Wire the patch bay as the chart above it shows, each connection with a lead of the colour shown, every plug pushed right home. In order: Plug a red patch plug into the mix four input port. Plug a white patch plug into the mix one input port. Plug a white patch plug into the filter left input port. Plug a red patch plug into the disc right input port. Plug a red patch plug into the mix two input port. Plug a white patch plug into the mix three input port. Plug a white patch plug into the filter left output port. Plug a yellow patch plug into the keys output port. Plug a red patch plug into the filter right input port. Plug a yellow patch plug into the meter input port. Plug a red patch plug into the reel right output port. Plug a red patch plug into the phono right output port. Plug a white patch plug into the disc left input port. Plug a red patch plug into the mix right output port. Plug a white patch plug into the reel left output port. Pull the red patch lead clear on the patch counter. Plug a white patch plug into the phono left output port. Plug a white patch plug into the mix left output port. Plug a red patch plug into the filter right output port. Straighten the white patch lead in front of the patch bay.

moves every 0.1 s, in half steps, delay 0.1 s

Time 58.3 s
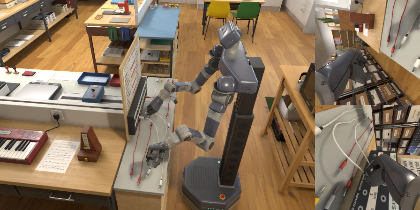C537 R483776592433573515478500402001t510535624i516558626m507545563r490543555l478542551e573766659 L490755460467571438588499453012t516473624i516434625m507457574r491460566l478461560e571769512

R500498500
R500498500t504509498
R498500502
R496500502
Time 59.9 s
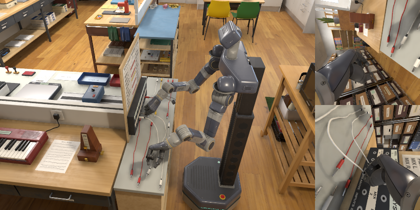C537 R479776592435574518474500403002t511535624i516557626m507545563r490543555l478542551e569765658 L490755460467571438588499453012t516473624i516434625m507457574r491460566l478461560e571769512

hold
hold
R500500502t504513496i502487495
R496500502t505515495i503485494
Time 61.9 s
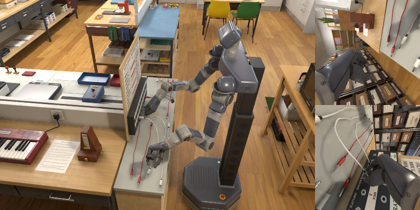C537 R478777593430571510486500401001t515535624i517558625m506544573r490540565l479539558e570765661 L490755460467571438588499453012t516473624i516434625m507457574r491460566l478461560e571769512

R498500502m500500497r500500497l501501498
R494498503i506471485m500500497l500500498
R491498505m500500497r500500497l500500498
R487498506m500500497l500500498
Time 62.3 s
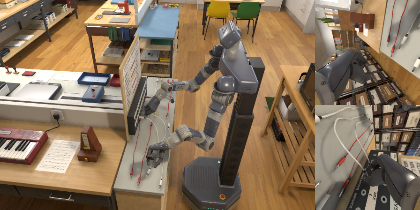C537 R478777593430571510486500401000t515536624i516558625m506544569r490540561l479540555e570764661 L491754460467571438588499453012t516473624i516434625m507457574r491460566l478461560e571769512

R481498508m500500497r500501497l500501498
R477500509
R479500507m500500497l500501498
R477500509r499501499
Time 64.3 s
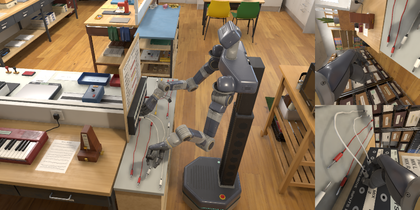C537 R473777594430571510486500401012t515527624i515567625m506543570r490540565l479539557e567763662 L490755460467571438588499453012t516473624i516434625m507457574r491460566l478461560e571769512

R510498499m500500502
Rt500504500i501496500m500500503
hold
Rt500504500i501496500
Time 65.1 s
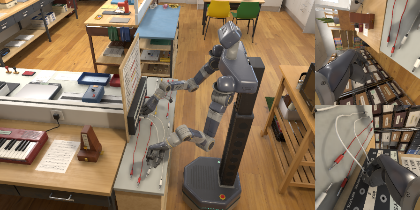C537 R475776593430571510486500401004t515533624i516560625m507543574r490541566l478539559e568763661 L490755460467571438588499453012t516473624i516434625m507457574r491460566l478461560e571769512

Rt500507498i501493498r500500499
Rt501519493i503482492m500500497r500500497l501500498
Rt503530487i505473486
Rt504531486i506472485m500500497r500500497l501500497
R504498501i505473486m500500497r500500497
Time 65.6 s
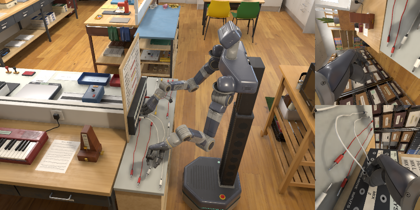C537 R475776593430571510486500401001t515535624i516557625m507543572r490540564l479539557e568763661 L490755460467571438588499453012t516473624i516434625m507457574r491460566l478461560e571769512

Rt502522491i503480491m500500497r500500497l500500498
Rt501513496i502488496m500500497r500500497l500500498
Rt501515495i498485494m500500497r500500497l500501498
Rt502518493i495483492m500500497l500501498
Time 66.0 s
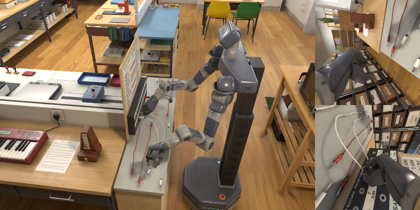C537 R475776594430571510486500401000t515536624i524557625m507543568r490540560l479540555e568763661 L490755460467571438588499453012t516473624i516434625m507457574r491460566l478461560e571769512

R498498502t504520493i501480491m500500497r500501497l500501498
R496498502m500500497l500501498
R496498502t505522491i503478490m500501498
R493498505500500502500t505525489i504475488r499501499l500501499
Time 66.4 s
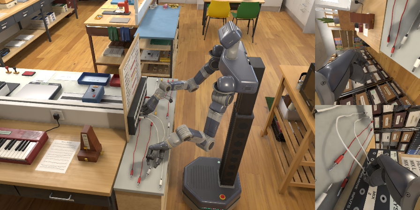C537 R475776593430571510486500401000t513535624i517558625m507543564r491541557l479541552e568763661 L490755460467571438588499453012t516473624i516434625m507457574r491460566l478461560e571769512

R489498505t505528487i505473486m500501499
R483498508t505530486i506472485r499501499
R481498508r500501499
R487498508
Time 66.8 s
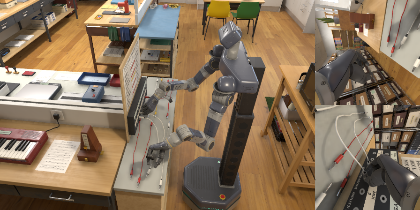C537 R475776593430571509486500401000t514536623i517557625m507545563r490542556l478542551e567763661 L491754460467571438588500453012t516473624i516434625m507457574r491460566l478461560e571769512

R495496509
R497496508
hold
hold
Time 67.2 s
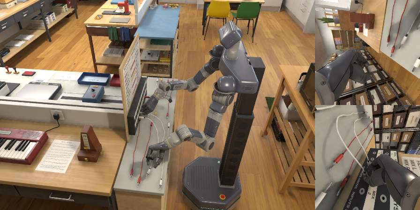C537 R474776593430571509487500401000t514536623i516557625m507545563r490543556l478542551e567763661 L490755460467571438588499453012t516473624i516434625m507457574r491460566l478461560e570769512

Rt503520493i503481492
Rt501505499i501495499
R497498506t500499500i500501500
R499498506t500498500i500502500
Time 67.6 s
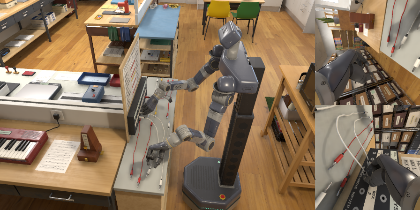C537 R474776593430571509487500401002t514535624i516558625m507545563r490543556l478542551e567763661 L490755460467571438588499453012t516473624i516434625m507457574r491460566l478461560e570769512

R502498504t500497500i500503500
Rt500494500i500504500m500500501r500500501l500500501
Ri499505500m500499505r500500503l501498503
Rt501496500m500499504r500497505l501497504
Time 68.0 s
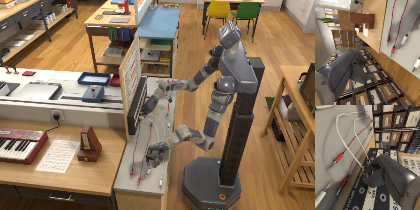C537 R474776594430571510486500401008t514530624i516563625m507545563r490542556l478542551e568763661 L490755460467571438588499453012t516473624i516434625m507457574r491460566l478461560e570769512

Rm500499507r500498506l500499504
R508500501r500500504l500499503 L500498504500498500500
R528498497m499501504r500500504 L491500509500494500500
R542498495m499500502r500500502l500500502 L478504515500488500500
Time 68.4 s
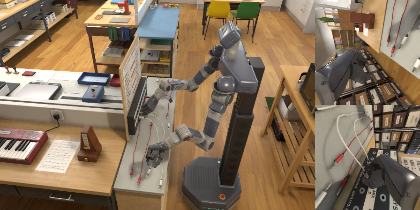C537 R476776594430571510486500401012t515528624i515566625m507543571r490541563l478539556e568763661 L490755461468571437589499454012t516473624i516434625m507457574r491460566l478461560e570769512

R532496498m500500502r500500502 L459514525500478500500
R521494503500502500500t500500501m500500502r500500502l501500502 L444528533498472500500
R524484515500504500500m500500502 L440558534498472502500
R536474532500508500500 L447584529500474504500
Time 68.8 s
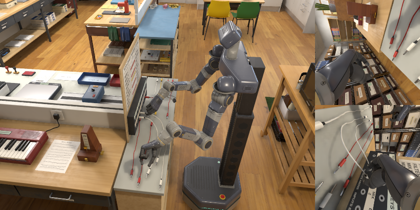C537 R482775593430571510485500401012t515527624i515566625m506543573r490540566l479539559e573766661 L480760466479571433595499470012t516473624i516434625m507457574r491460566l478461560e568769515

R546468559500514500500l500500501 L465598523501480508500
R548470581500520500500 L480598517500486512500
R544474593500524500500 L491586511500492514500
R538480596500524498500 L495570509501494512500
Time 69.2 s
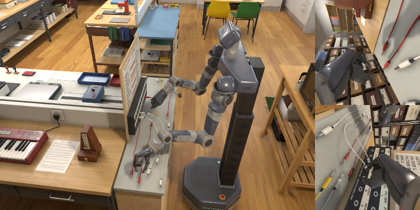C537 R491769608431570518474499404012t515528625i515566625m506543574r490540566l479539560e583770660 L473781470485571431598505483012t516473624i516434625m507457574r491460566l478461560e572772523

R537482598502524498500 L497550504501496510500
R537482600502526500500 L497530504
R535484602502526500500 L500512502500500504500
R533486605502526500500
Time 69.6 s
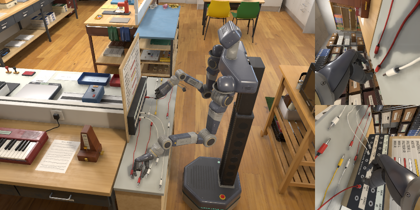C537 R499765629436571530456499410012t515528625i515566625m506543574r490540566l479539560e597774655 L472790471482570431598511486012t516473624i516434625m507457574r491460566l478461560e576774526

R533488605500524498500
R531490603500524498500
R529490603502526500500
R529490603502526500500
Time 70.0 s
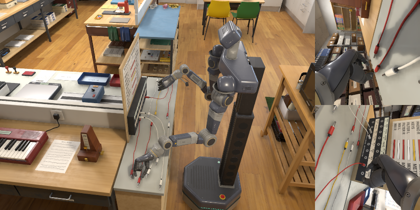C537 R506762652443571542441500419012t515528625i515566625m506543574r490540566l479539560e604776649 L472790470481570431598512486012t516473624i516434625m507457574r491460566l478461560e577774527

R531490601500526500500
R531488601500526500500
R529490601500524500500
R527492601502524500500e496496533
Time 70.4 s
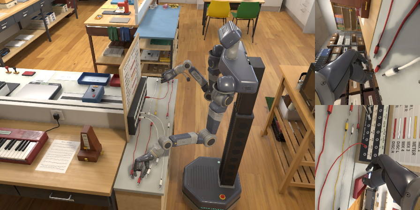C537 R513760675452571552426500432012t515528625i515566625m506543574r490540566l479539560e605776648 L472790470481570431598512486012t516473624i516434625m507457574r491460566l478461560e577774527

R525492602500526498500e497494539
R527490601500526498500e495492537
R527490601502524500500e495492537
R529490603502524500500
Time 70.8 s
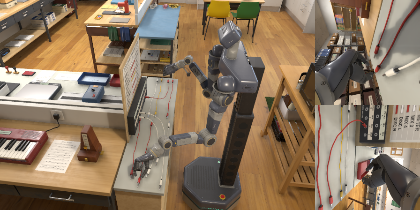C537 R519758698463571560415500447012t515528625i515566625m506543574r490540566l479539560e604774656 L472790471481570431598512486012t516473624i516434625m507457574r491460566l478461560e577774527

R529488603500526500500
R529488601500526500500
R529488601500524502500
R526488597502522502500
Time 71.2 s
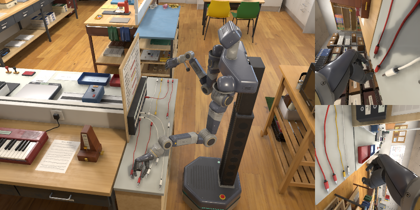C537 R525756721475571566407500464012t515528625i515566625m506543574r490540566l479539560e603772665 L472790471481570431598512486012t516473624i516434625m507457574r491460566l478461560e577774527

R523490584502520500500
R516492566500518500500
R512496545500512500500
R509498525502506500500
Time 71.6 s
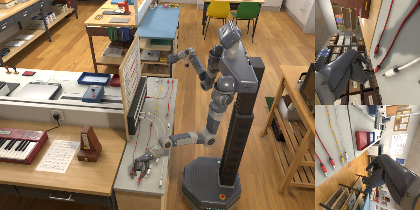C537 R529754738484571568402500478012t515528625i515566625m506543574r490540566l479539560e601769673 L472790471481570431598512486012t516473624i516434625m507457574r491460566l478461560e577774527

hold
R502498502
hold
hold
hold
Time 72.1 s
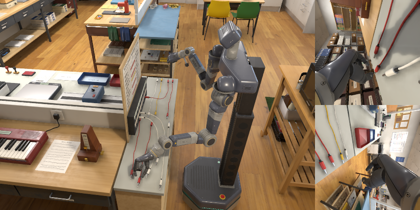C537 R530754740486571569402500479012t515528625i515566625m506543574r490540566l479539560e601768674 L472790471481570431598512486012t516473624i516434625m507457574r491460566l478461560e577774527

hold
R501498496 L501500496
hold
hold
hold
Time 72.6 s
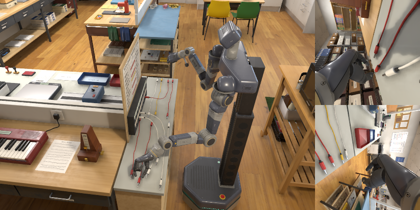C537 R530754740486571569402500479012t515528625i515566625m506543574r490540566l479539560e601768674 L472791470481570431598512486012t516473624i516434625m507457574r491460566l478461560e577774527

L500510500
L498522500
L500528498502498500500
L500528498
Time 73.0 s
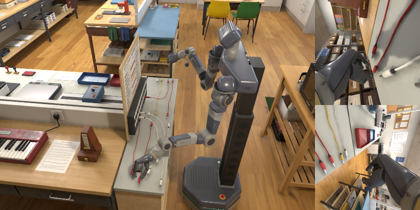C537 R530754740486571569402500479012t515528625i515566625m506543574r490540566l479539560e601768674 L471794470482570431598512486012t516473624i516434625m507457574r491460566l478461560e577774527

L500524500
L502518502
L502512500
L502510500
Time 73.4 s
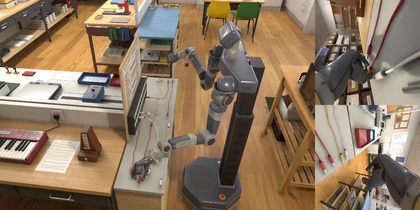C537 R530754740486571569402500479012t515528625i515566625m506543574r490540566l479539560e601768674 L471798470482570431598512486012t514472624i516434625m507457574r491460566l478461560e577774527

L502508498500500500500
Lt503501501
hold
Lt503497501i499503501
Lt503495500i500503500
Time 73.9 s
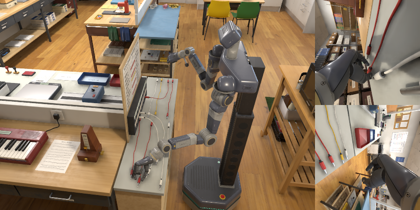C537 R530754740486571569402500479012t515528625i515566625m506543574r490540566l479539560e601768674 L471798471482570431598512486012t512472624i516434625m507457574r491460566l478461560e577774527

Lt503495500i500505500
Lt503494500i501506500
L502506498t503495500
Lt503494500i500506500
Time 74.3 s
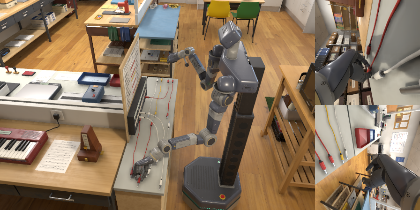C537 R530754740486571569402500479012t515528625i515566625m506543574r490540566l479539560e601768674 L471799470482570431598512487005t512468625i516440626m507457574r491460566l478461560e577774527

Lt503496500i500506500
Lt504493498i501507497l501500499
Lt505486495i503514494m500500497r500500498l501500497
Lt506479492i504518491r500500497
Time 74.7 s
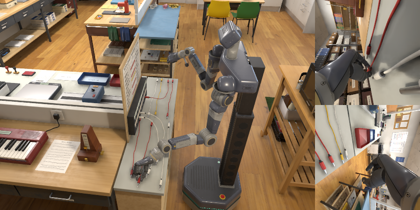C537 R530754740486571569402500479012t515528625i515566625m506543574r490540566l479539560e601768674 L471799470482570431598512487002t511467625i516443626m507456574r491460565l479461559e577774527

Li503517493m500500497l501500497
Lm500500497r500500497l501500497
Lm500500497r500500497
Lt504481494m500500497l500500498
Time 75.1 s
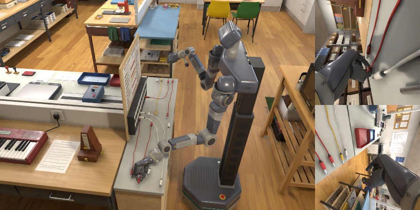C537 R530754740486571569402500479012t515528625i515566625m506543574r490540566l479539560e601768674 L471799470482570431598512487001t512465624i517443625m507456569r491460562l480461555e577774527

Lm500500497r499500497l500500498
hold
Lt505481493m500500497r500499498l500499498
L502502500
L502492504500502496500
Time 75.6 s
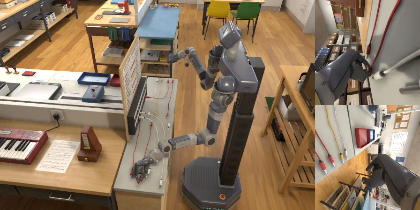C537 R530754740486571569402500479012t515528625i515566625m506543574r490540566l479539560e601768674 L471799470482570431598512487001t512465624i517443625m507456565r490460558l479460553e577774527

L503474508499506492500m500499498r499499499l500499499
L503442510497512492500t505484495i502515494
L505418511495518491500t504490497i501510497
L502404518491522493500t504491497i501509497r500499499l500499499
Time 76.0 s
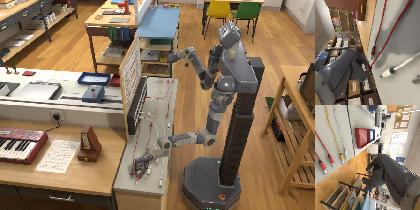C537 R530754740486571569402500479012t515528625i515566625m506543574r490540566l479539560e601768674 L471790472481570431598507480001t513465624i517442625m507455563r490459557l479459552e576774526

L497398521489524495500t503489496i500511496
L494396517490524499500t502487496i501514495r500498499
L494396515490524501500t502485495i502515494
L494396515490526503500t501486496i502513495
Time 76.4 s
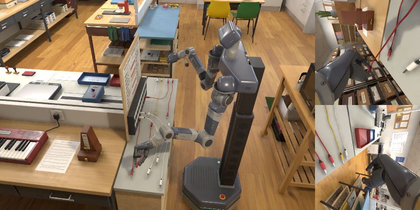C537 R530754740486571569402500479012t515528625i515566625m506543574r490540566l479539560e601768674 L470768476470565430593502462002t514466624i516442625m507455563r490457556l478458551e572772522

L494394515491528505500t502485495i503515495
L494396515491528505500t502482494i503516494
L494398515491526507500t502484495i502514495
L494400513491528509500t501490497i500509497e464466454
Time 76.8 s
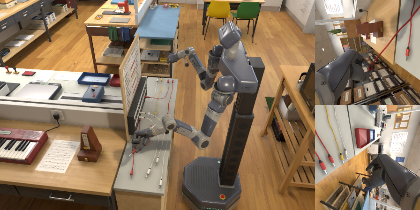C537 R530754740486571569402500479012t515528625i515566625m506543574r490540566l479539560e601768674 L467745480453558433583502444001t513466624i517443626m507455563r490457556l478458551e564768515

L492400513491528509500i501509497
L492398515491528509500t502488497i502511496
L492396517491530511500t502490498i502509497
L494396517491530511500t502488497i502511496
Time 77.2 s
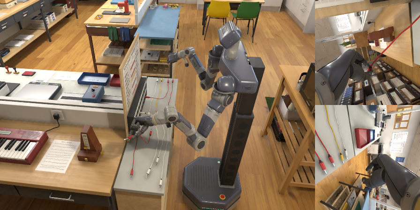C537 R530754740486571569402500479012t515528625i515566625m506543574r490540566l479539560e601768674 L465722484436549441568502427002t513466624i516443625m507455563r490457556l478458551e556759505

L496398517493530511500t502486495i502513495
L496398517494532513500t501491497i501508497
L496398517492532513500t501489497i501510497
L494398515492530513500t501487496i502512496
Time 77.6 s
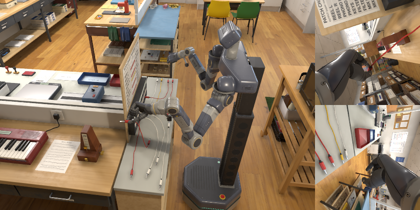C537 R530754740486571569402500479012t515528625i515566625m506543574r490540566l479539560e601768674 L462699488419540456549503413002t513466624i516442625m507455563r490457556l478458551e547747497

L494400513494530513500t501491497i501509497
L494408515494528513500
L494420515495524511500
L496440513497518508500
